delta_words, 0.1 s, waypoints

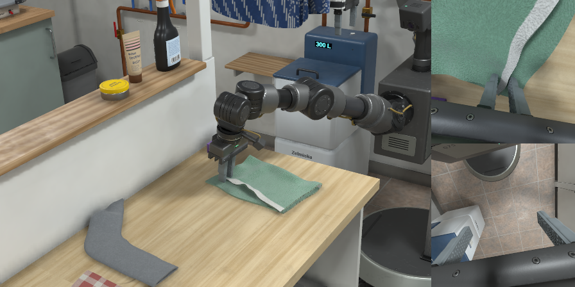R 425 672 2235, 0 100 0, -57 0 -82, 110. L -10 859 1542, -11 98 13, -63 3 -78, 19. Camera 879, -2 44 90, 100 4 0

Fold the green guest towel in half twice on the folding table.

R right 0 L right 5 down 1 away 5 tipnear 1 close 11
